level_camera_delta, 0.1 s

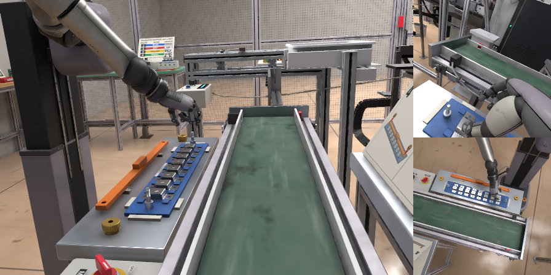R -64 211 936, 8 88 47, 99 0 -17, 27, tips 13 12 104, 13 66 106, 5 37 62, -8 34 55. Base. Camera 1138, -1 26 96, 100 5 0

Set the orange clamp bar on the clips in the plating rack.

R500500499t500500500i500499500m500500500r500500500 B491471501
